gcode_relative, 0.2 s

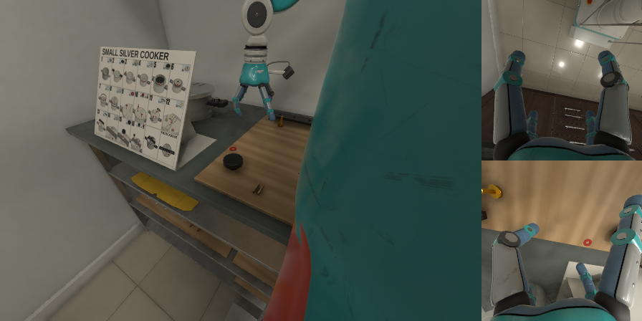R 328 -510 115, 0 0 -100, 54 84 0, 82, tips 0 -51 123, 96 0 108, 0 44 123, -92 0 112. L 301 297 158, 0 0 -100, -50 -87 0, 126, tips 0 73 123, 73 0 123, 0 -73 123, -73 0 123. Base. Head -60 38. Camera 119 -75 295, 39 -68 -62, -87 -50 0

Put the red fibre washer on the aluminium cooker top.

T1 G91 G1 X5.0 Y29.8 Z-24.2 A-0.1 B0.1 C6.9 S64.7
T1 M100 (thumb) 0.0 4.5 0.0
T1 M100 (middle) 0.0 -7.4 -7.4
